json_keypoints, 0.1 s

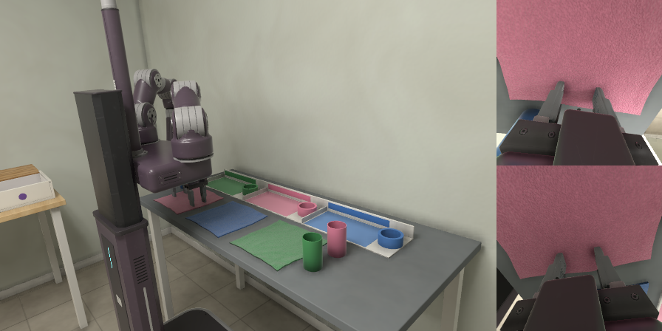R 243 135 18, 0 -1 -100, 100 -3 0, 50. L 249 311 16, 0 0 -100, -100 6 0, 50. Base. Camera -488 -1132 593, 61 74 -28, 76 -65 -7
{"right": {"points": [243.1, 136.1, 137.6, 207.7, 136.7, 17.6, 278.1, 134.3, 17.5]}, "left": {"points": [248.8, 311.2, 135.6, 213.8, 313.2, 15.5, 284.1, 309.0, 15.6]}, "base": [0.0, 0.0, 0.000]}

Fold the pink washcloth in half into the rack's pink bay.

{"right": {"points": [243.0, 135.6, 134.8, 207.6, 136.2, 14.9, 277.9, 133.9, 14.8]}, "left": {"points": [248.9, 311.1, 133.7, 213.7, 312.8, 13.7, 284.0, 308.6, 13.7]}}
